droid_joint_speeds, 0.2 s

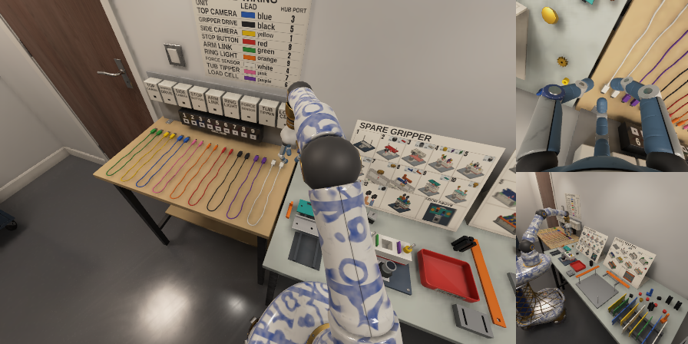R joints -37 45 -21 62 14 74 -70, 588 250 931, 2 -1 -100, 4 100 -1, 30, tips 0 -23 147, 20 12 147, -20 12 147. Torso joints 455. Base. Camera 14 177 1477, 63 22 -75, 33 -94 0

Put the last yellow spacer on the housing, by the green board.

[0.26, 0.42, -0.17, -0.40, 0.21, -0.03, -0.29, 0.79, 0.000, 0.000, 0.000, 0.000, 0.000, 0.000, 0.000, 0.000, 0.000, 0.001, 0.000, 0.000, 0.00]
